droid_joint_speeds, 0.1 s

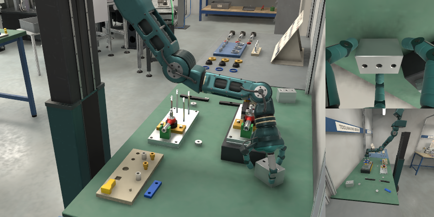R joints 0 30 54 -33 -67 -100, 583 -38 47, 9 12 -99, -36 93 8, 85, tips 0 -51 153, 44 25 153, -44 25 152. Torso joints 837. Base. Camera 602 -1011 699, -32 84 -43, 94 35 -2

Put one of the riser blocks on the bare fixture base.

[0.00, -0.01, 0.02, 0.00, -0.01, 0.00, 0.49, 0.000, 0.000, 0.000, 0.000, 0.000, 0.000, 0.000, 0.000, 0.000, 0.000, 0.000, 0.000, 0.00]
